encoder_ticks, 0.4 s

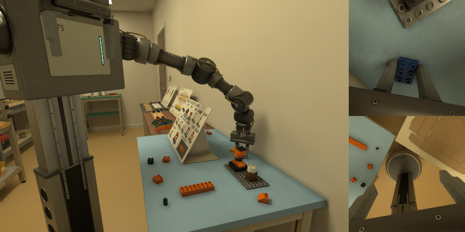R joints 142 21 -109 131 -58 37 -158, 363 -132 487, 0 0 -100, 0 -100 0, 110. L joints 70 40 -121 44 -46 18 16, 540 539 12, 0 0 -100, -100 -2 0, 34. Torso joints 924. Camera 739 -378 439, -53 81 -23, 84 54 -3
3660,2289,808,3537,1392,2465,254,110,2841,2506,671,2546,1521,2252,2230,34,924

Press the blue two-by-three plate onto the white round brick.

3660,2289,808,3537,1392,2465,254,110,2853,2519,674,2570,1513,2240,2232,20,924
